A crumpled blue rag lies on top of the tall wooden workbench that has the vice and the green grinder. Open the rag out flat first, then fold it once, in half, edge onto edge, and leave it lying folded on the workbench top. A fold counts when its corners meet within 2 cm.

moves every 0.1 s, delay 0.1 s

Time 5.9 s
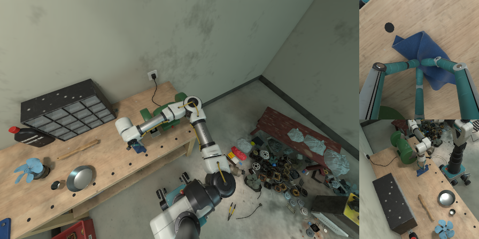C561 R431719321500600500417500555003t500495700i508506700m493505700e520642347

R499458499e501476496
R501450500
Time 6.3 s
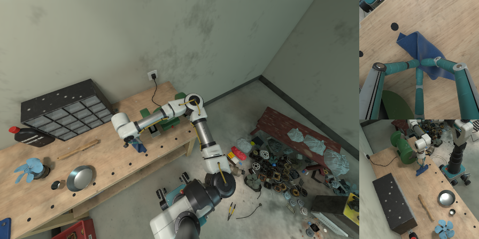C561 R431707322499600500417499555003t500495700i508506700m493505700e520636347

R509441507500500499500
R511439508
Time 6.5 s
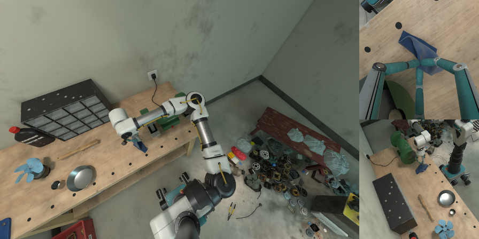C561 R432698323499600500417499555003t500495700i508506700m493505700e521632346

R512440508
R511443508e512474494
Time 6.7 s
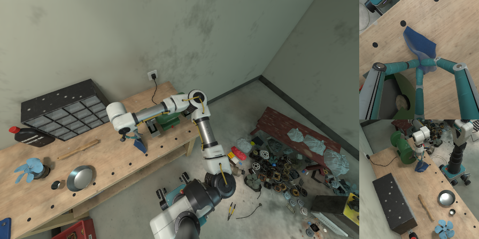C561 R433691324500600500417500555003t500495700i508506700m493505700e523627345

R510450507
R508460505
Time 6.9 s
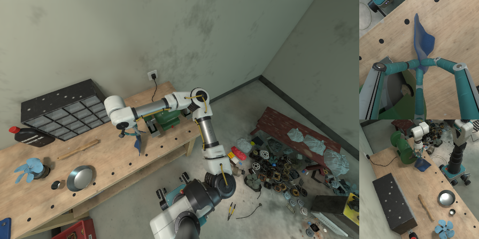C561 R436680326500600500417500555003t500495700i508506700m493505700e524623344

R505474502
hold
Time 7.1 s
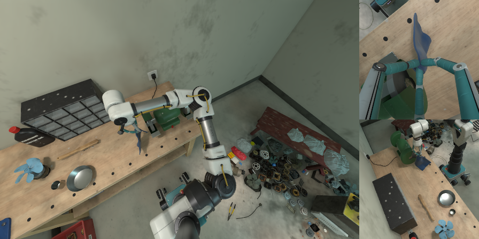C561 R437675327500600500417500555003t500495700i508506700m493505700e526620343

hold
hold
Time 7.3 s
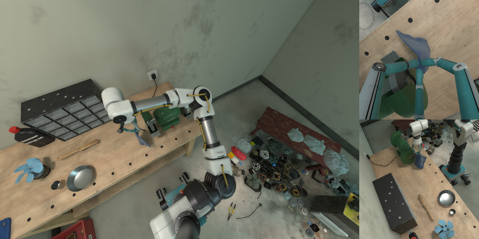C561 R437672327500600500417500555003t500495700i508506700m493505700e526618343

hold
hold
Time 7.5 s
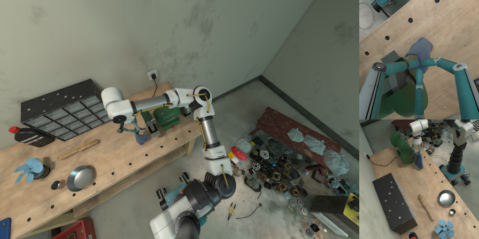C561 R437671327500600500417500555003t500495700i508506700m493505700e526618343

hold
hold
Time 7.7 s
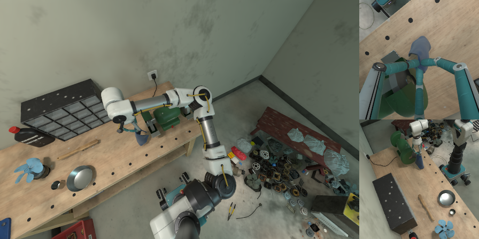C561 R437671327500600500417500555003t500495700i508506700m493505700e526618343

hold
hold
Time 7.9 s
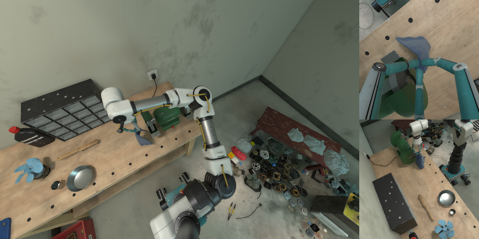C561 R437671327500600500417500555003t500495700i508506700m493505700e526618343

hold
hold
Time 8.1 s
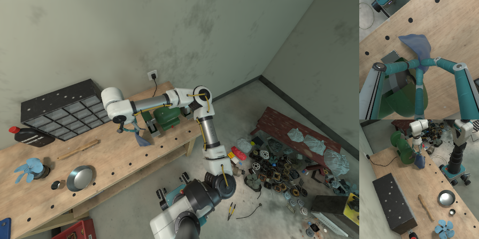C561 R437671327500600500417500555003t500495700i508506700m493505700e526618343

hold
hold
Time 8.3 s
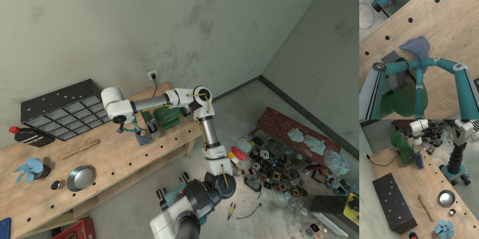C561 R437671327500600500417500555003t500495700i508506700m493505700e526618343

hold
hold
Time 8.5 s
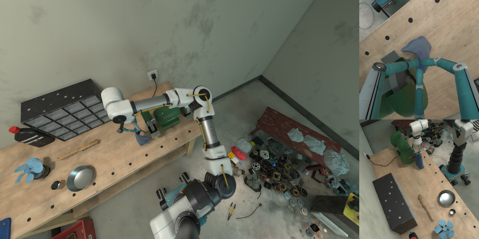C561 R437671327500600500417500555003t500495700i508506700m493505700e526618343

R490508493
R479517487
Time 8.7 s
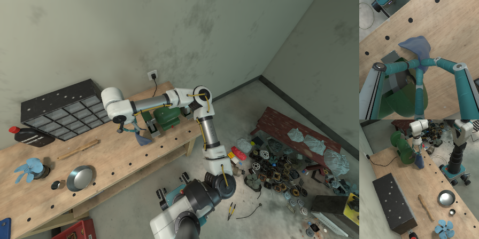C561 R437672327500600500417500555003t500495700i508506700m493505700e526618343

R466528479
R458534475
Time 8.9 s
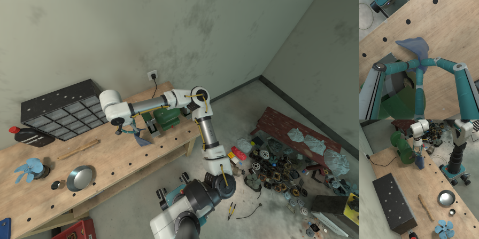C561 R434675325500600500417500555003t500495700i508506700m493505700e523619342

R454538472e459514490
R454540471
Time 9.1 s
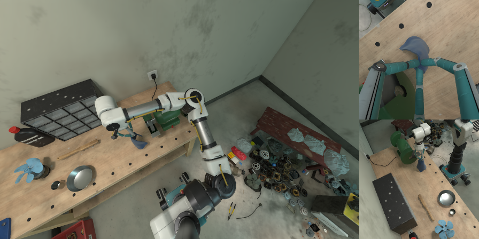C561 R427680321501600500417501555003t500495700i508506700m493505700e517621341

R455539472
R457538473
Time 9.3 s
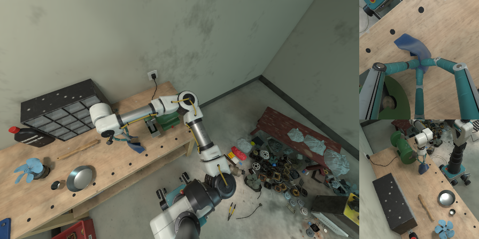C561 R422685318501600500417501556003t500495700i508506700m493505700e510623339

R459536475
R460535476
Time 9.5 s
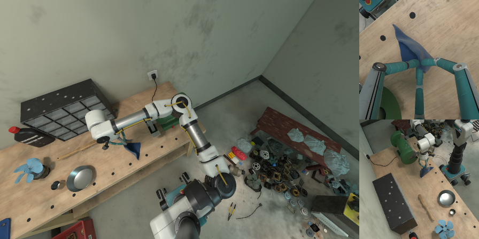C561 R415691314501600500417501555003t500495700i508506700m493505700e503625337

R461535477
R461535477
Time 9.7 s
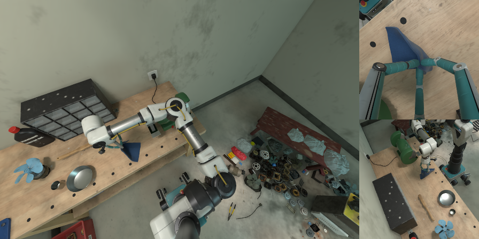C561 R407698309501600500417501555003t500495700i508506700m493505700e497629334

R461536477e465520478
R462534477
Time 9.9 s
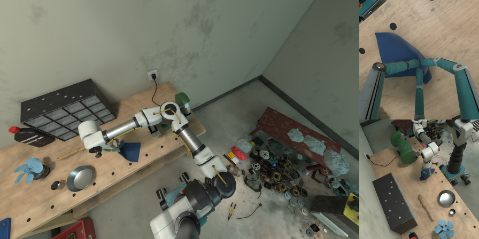C561 R401704306501600500417501556003t500495700i508506700m493505700e491632331

R466531478
R471526481
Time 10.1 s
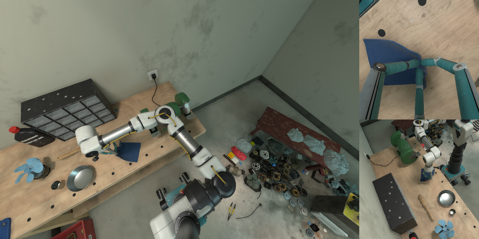C561 R395710303501600500417501555003t500495700i508506700m493505700e485635328

R480518486
hold
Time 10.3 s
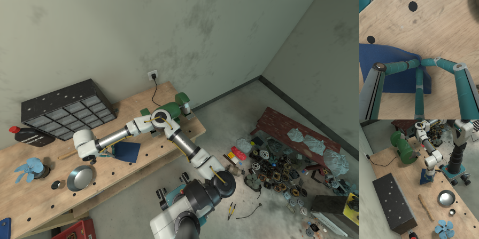C561 R391714300501600500417501555003t500495700i508506700m493505700e481638324

R496503496
hold
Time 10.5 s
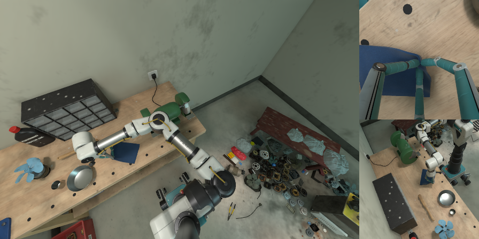C561 R389716299501600500417501555003t500495700i508506700m493505700e479640322

R500500499500500501500
hold
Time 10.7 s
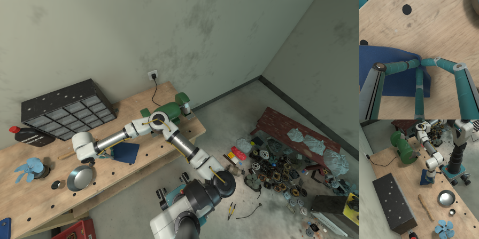C561 R389716299500600500417500555003t500495700i508506700m493505700e478640322

hold
Ri478486490m522486489
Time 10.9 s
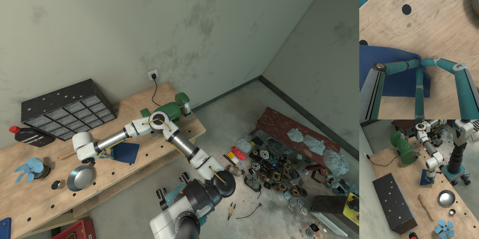C561 R389716299500600500417500555003t500495700i508506700m493505700e479640322

Rt500511494i487491493m513491492
Rt500493498i502500498m497501497
Rt500481499i513506500m486507499
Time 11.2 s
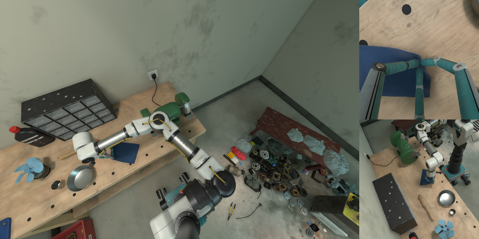C561 R389716299500600500417500555003t500495700i508506700m493505700e479640322

Rt500479501i515508501m484509501
hold
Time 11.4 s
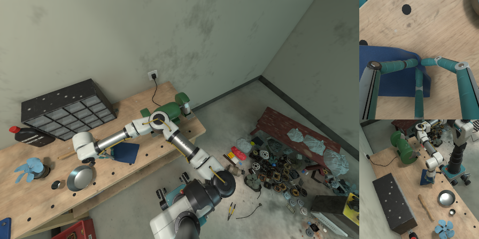C561 R389716299500600500417500555014t500486699i512507698m488507698e479640322

Rt500496500m496502500
Rt500501500i501500500
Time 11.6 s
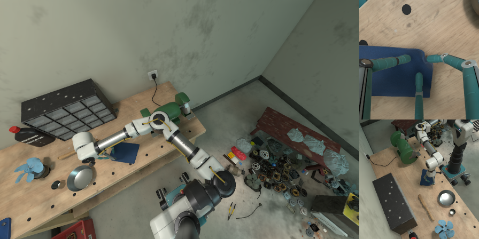C561 R389716299500600500417500555039t500473700i522513699m477513700e479640322

R500496499
R495485499
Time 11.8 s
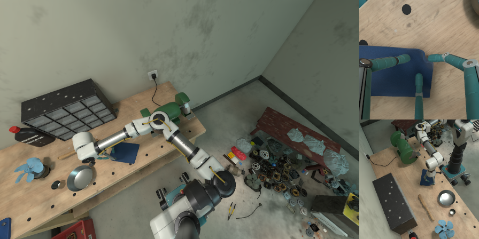C561 R389716299500600500417500555040t500473700i523513699m477513699e479640322

R490473502500498499500
R487474510499487497500
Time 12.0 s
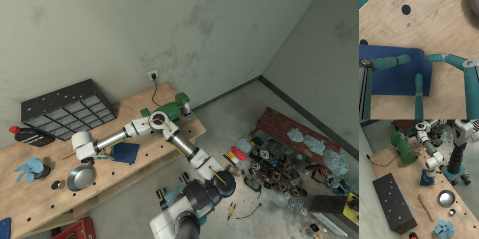C561 R388714299500600500417500555040t500474700i523513699m477513699e479640322

R487483521498475494500
R487494530498467492500
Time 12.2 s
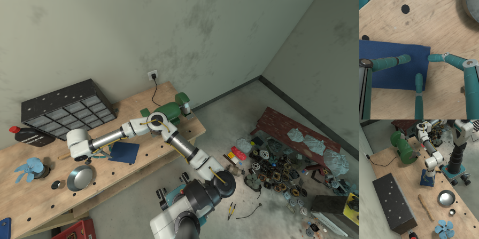C561 R386709301501600499413502550040t500474700i523513699m477513699e477638320

R489501534497465492500
R493502525498474494500
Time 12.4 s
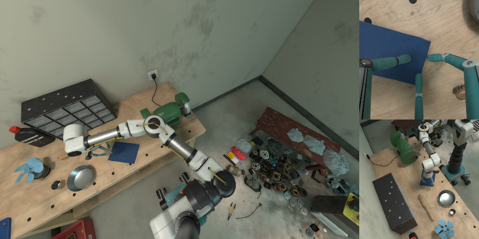C561 R384709306506600498406506533040t500474700i523513699m477513699e473639316

hold
hold
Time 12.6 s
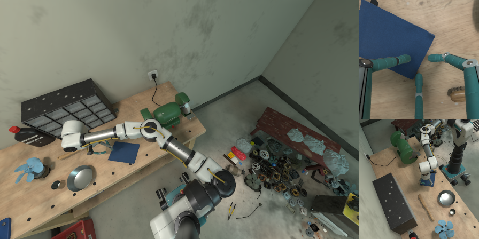C561 R383709310510599498402510519040t500474700i523513699m477513699e470641312

hold
R501499500501499500500
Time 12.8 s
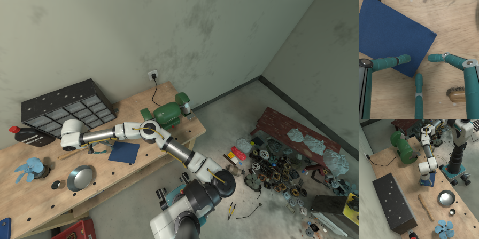C561 R383709311511599498402511516040t500474700i523513699m477513699e469641310

hold
hold
R500510497500499500500e498504498
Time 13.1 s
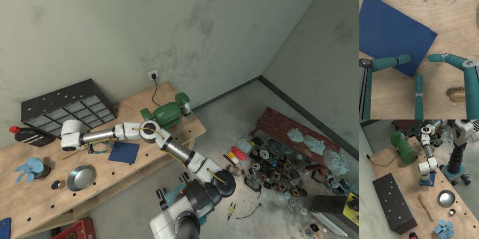C561 R383709311511599499402511515040t500474700i523513699m477513699e469641310

R499522496500498500500e498510498
R499529495500497500500
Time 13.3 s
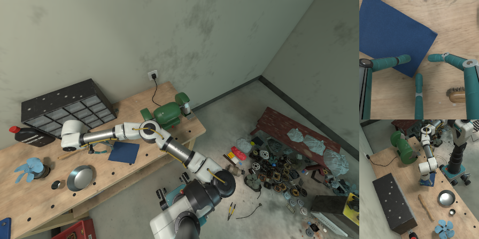C561 R383711311511599499402511515040t500474700i523513699m477513699e469641310

R500529496
R501526497
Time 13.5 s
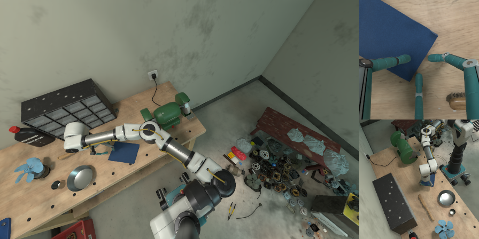C561 R383716310511599499401511513040t500474700i523513699m477513699e468643310

R501522498
R501515499
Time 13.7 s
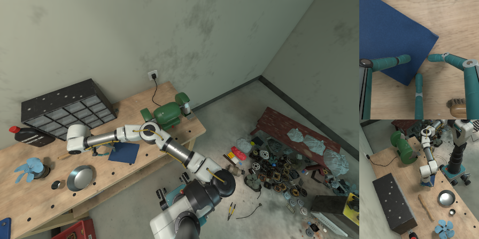C561 R383720310511599499401511512040t500474700i523513699m477513699e468646310

hold
hold
